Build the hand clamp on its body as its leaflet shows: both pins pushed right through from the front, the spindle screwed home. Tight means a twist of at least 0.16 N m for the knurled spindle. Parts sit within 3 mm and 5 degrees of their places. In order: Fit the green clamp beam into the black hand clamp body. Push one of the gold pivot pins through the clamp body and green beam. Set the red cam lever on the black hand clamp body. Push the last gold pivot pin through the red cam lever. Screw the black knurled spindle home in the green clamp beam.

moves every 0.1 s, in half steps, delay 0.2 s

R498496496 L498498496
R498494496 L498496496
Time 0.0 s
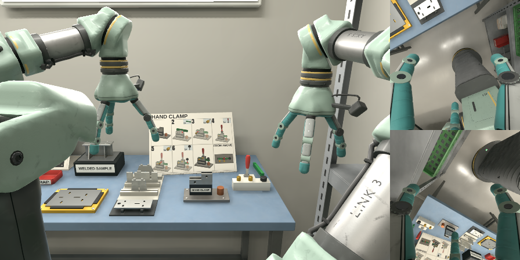C516 R563553386500600500400500490142t500418647i571541647m429541647e571509317 L457548397500600500600500510142t500582647i571459647m429459647e410512350

R498486496e498490506 L498488496e505492503
R497476498e498478506 L498476496e503480502
R497462498e500464507 L498462496e502466504
R497450498e500454507 L498450496e504456505
R498440496e497446508 L498440496e508448503
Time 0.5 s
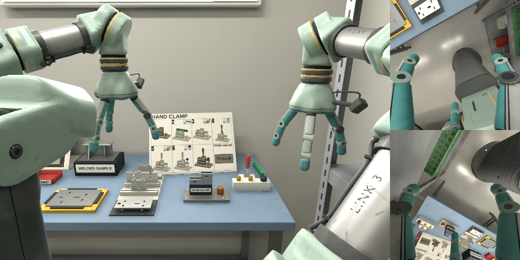C516 R563551386500600500400500490142t500418647i571541647m429541647e571507317 L457546397500600500600500510142t500582647i571459647m429459647e410511349

R499432497e493442507 L497432498e512444500
R499432497e493440507 L497434498e513444499
R499436497e496444507 L498438496e509446501
R497440498e497446508 L498442496e508448503
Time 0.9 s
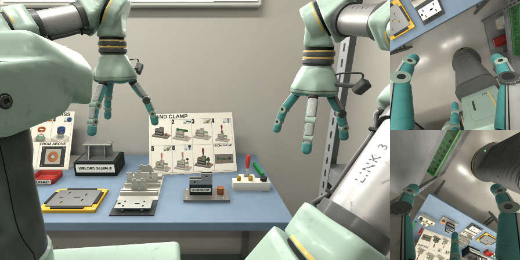C516 R563541386500600500400500490142t500418647i571541647m429541647e571499317 L457536397500600500599500510142t500582647i571459647m429459647e411502349

R497444498e500448507 L498446496e504450505
R497444498e498446506 L498444496e504450505
R498442496e498446506 L498444496e505448503
R498444496e499446504 L498444496e504448505
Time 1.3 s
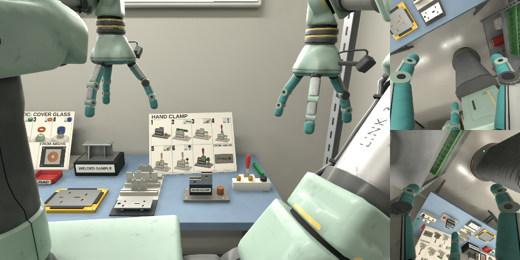C516 R563532386500600500400500490142t500418647i571541647m429541647e570490317 L457527397500600500600500510142t500582647i571459647m429459647e411493349

R498442496e499446504 L498444496e505448503
R498444496e501446506 L498446496e504450505
R498442496e500446507 L497444498e504448505
R498442496e500446507 L497444498e504448505
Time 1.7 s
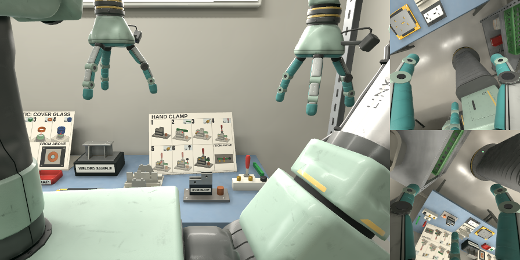C516 R563523386500600500400500490142t500418647i571541647m429541647e570481317 L457518397500600500600500510142t500582647i571459647m429459647e411484349

R497442498e500444507 L497442498e504448505
R497442498e498444506 L498442496e505446503
R498440496e498444506 L498442496e505446503
R498442496e500444507 L498444496e503446502
